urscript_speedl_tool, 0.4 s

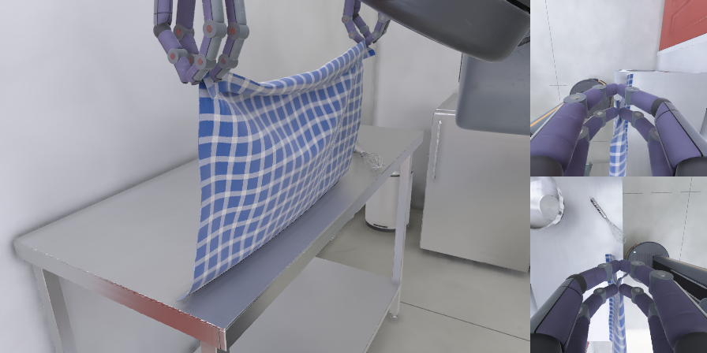R 255 63 1122, 6 99 9, 85 0 -53, 0, tips 22 -4 177, 22 8 178, -22 9 175, -22 -10 176. L -88 64 576, -5 99 -9, -85 0 53, 0, tips 22 4 176, 22 -8 177, -22 -9 176, -22 10 175. Camera 453, -1 35 93, 100 4 0

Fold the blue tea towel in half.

speedl(in_tool([0.005, -0.001, -0.047, 0.00, 0.00, 0.00]), a=5) # right
rq_move(255) # right
set_thumb([0.000, 0.000, 0.000]) # right
set_index([0.000, 0.000, 0.000]) # right
set_middle([0.000, 0.000, 0.000]) # right
set_ring([0.000, 0.000, 0.000]) # right
speedl(in_tool([0.005, 0.000, -0.046, 0.00, 0.00, 0.00]), a=5) # left
rq_move(255) # left
set_thumb([0.000, 0.000, 0.000]) # left
set_index([0.000, 0.000, 0.000]) # left
set_middle([0.000, 0.000, 0.000]) # left
set_ring([0.000, 0.000, 0.000]) # left
